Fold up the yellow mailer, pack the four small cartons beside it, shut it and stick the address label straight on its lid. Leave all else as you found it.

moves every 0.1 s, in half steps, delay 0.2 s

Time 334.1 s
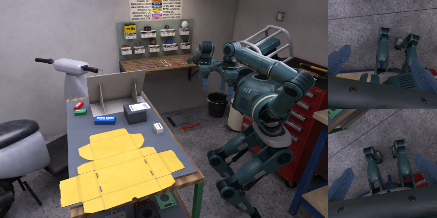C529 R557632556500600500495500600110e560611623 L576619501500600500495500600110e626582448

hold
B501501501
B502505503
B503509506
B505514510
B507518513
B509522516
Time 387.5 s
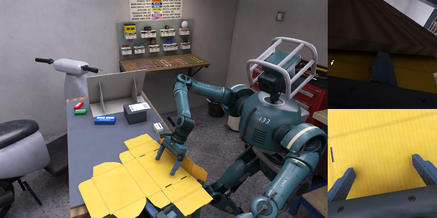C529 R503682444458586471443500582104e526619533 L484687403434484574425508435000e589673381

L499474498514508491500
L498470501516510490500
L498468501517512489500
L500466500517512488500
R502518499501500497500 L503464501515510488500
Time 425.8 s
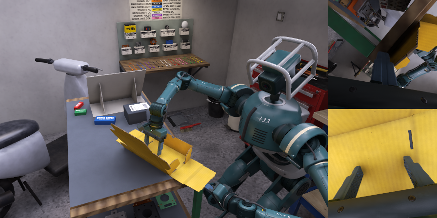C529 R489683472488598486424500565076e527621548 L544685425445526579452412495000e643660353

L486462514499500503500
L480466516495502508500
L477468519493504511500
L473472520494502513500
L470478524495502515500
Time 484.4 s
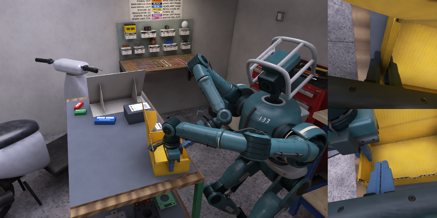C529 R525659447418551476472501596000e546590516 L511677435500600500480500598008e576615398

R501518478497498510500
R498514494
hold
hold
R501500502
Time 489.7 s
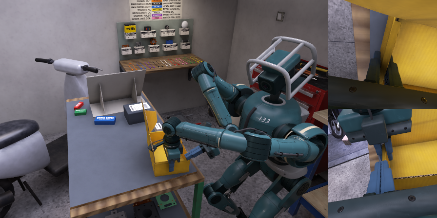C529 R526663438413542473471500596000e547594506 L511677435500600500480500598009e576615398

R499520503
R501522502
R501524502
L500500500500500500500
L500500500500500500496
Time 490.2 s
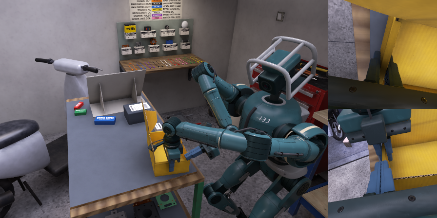C529 R526663438412540473471501596000e547594505 L511677435500600500480500598009e576615398

L500500500500500500497
hold
hold
L500500500500500500504
hold
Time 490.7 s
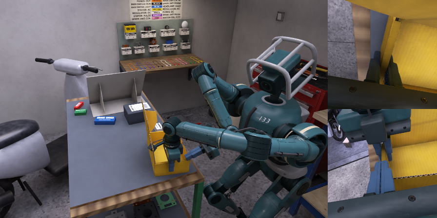C529 R526663438412539473471501596000e547594505 L511677435500600499480500598009e576615398

L499500498502500499497
hold
R500518500 L497502499500500500517
R500510500 L497498499
R501498502 L498492501
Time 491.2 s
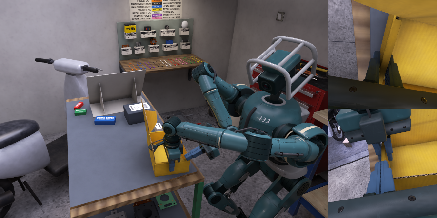C529 R526663438412540473471501596000e547594505 L511676435500600500480500598011e576615398

R502486510 L500482500
R502476518 L500474500
R503482514 L500482500
hold
R500500500
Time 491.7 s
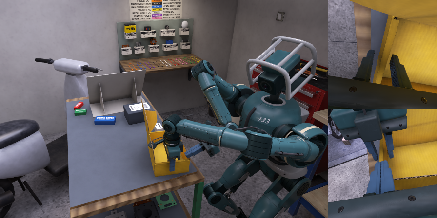C529 R526660441413542473471500596000e547592509 L511672435500600500480500598030e577613398

L500500500
hold
hold
R490498512504500492500 L500482500
R479498525507500483500 L502462499
R472496540508498474500 L504444494
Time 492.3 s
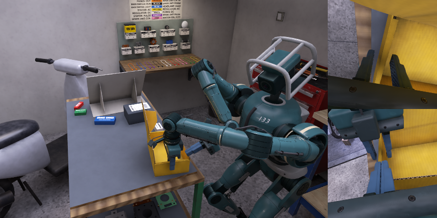C529 R526660441414543474471500596000e547591511 L511672435500600500480500598030e577613398

R469496550511498466540 L510438481
R467496557512498464540 L522450460
R471496561511498466540 L535470443e539478454
R477498566513498465540 L544482435
R481498571513498465540 L553486440
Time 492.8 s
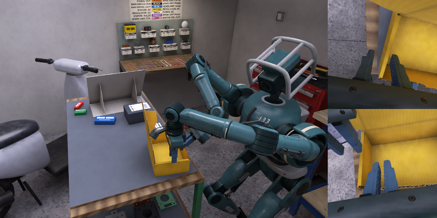C529 R518659454430568478469500595017e541592536 L515658429499600500480500598030e583606393

R483500576512498464540e498520584 L557490447
R485502582512498464540 L561492452
R488500583513498465500 L567492455
R486502586513496465500 L568492458
R482502585513498465500 L572494463e563496458
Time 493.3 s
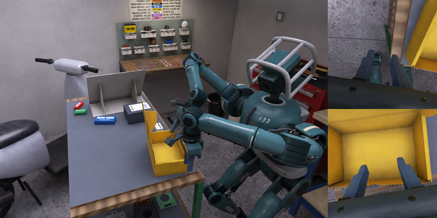C529 R513659475457589486467500594062e540599559 L530654414499600500480500598030e599604377

R478502585512498468500e508524546 L575494466
R470504581510498475500 L576496468
R461506580508500480500 L575496473
R454512578508500482500 L577498478
R451518575508498482500 L579498482
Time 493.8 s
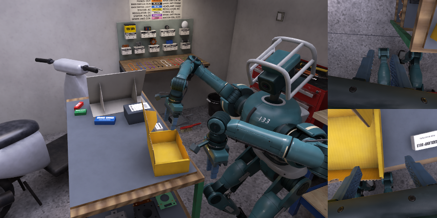C529 R507659498485599494464500593080e542607573 L551653404499600500480500598030e617605365

R455532569507498485500e498522513 L580498486e566514476
R463548562506500487500 L577500489
R476568540504500492500 L562500495
R490578519 L542500498
R496552506 L521500499
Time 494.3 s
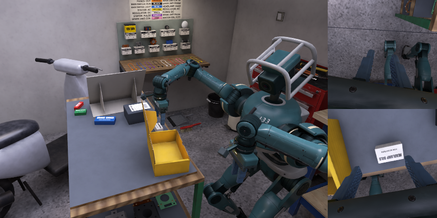C529 R495668517500600499464501593080e541615577 L572653400499600500480500598030e635610358

R501518502
hold
hold
hold
hold
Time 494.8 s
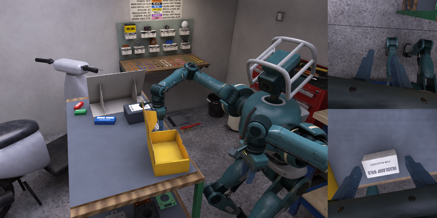C529 R495678519500600500464500593080e540618578 L576653400500600500480500598030e637611358

R499498498
hold
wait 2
R502518499
R502532499500500500496
R501524502
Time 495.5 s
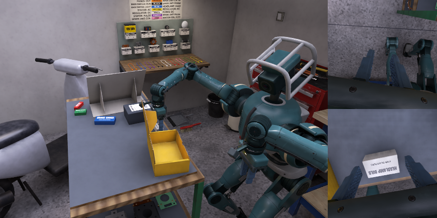C529 R495678518500600500464500593080e540618578 L576653400500600500480500598030e637611358

R501508502500500500496
hold
R500500500500500500496
hold
R500500500500500500496
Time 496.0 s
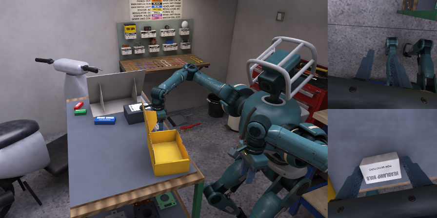C529 R495682518500600500464500593068e540619578 L576653400500600500480500598030e637611358

hold
R500500500500500500496
hold
R500500500500500500496
hold
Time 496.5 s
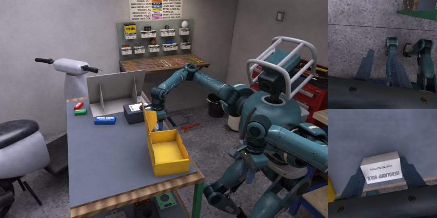C529 R495682518500600500464500593060e540619578 L576653400500600500480500598030e637611358

R500500500500500500496
R500500500500500500505
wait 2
R502482499500502500500e504486499
R504464501
R509446501500504500500
R514436503500506500500
R523432500500510500500
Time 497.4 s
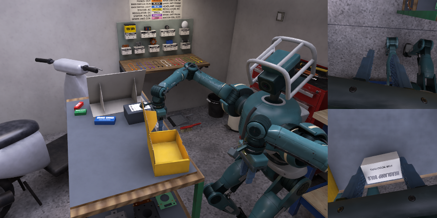C529 R496676519500600500465500594059e541616579 L576653400500600500480500598030e637611358

R534436494502514499500
R541446485502518499500
R545456473500518500500e511472494
R539474454500510500500
R526490437
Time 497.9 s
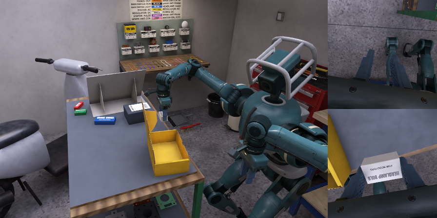C529 R504660516500600500477500597059e545610579 L576653400500600500480500598030e637611358

R516500428
R514500427e480476445
R514498427
R512498428
R512502428
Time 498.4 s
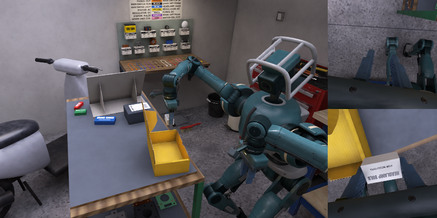C529 R511657499500600501480499598059e540604566 L576653400500600500480500598030e637611358

R512502428e489484440
R514502427
R513504429
R508516433
R506530440
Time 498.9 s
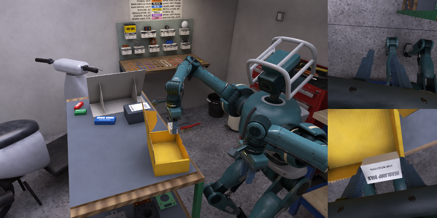C529 R514658478500600501480499598059e536601548 L576653400500600500480500598030e637611358

R502546459e489510464
R499562479
R500570494
R500572500
R501556502
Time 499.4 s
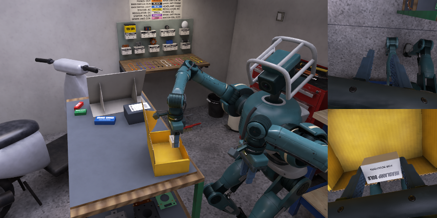C529 R515670467500600500480500598059e532605539 L576653400500600500480500598030e637611358

R501538502e495510498
R500518500
hold
hold
hold
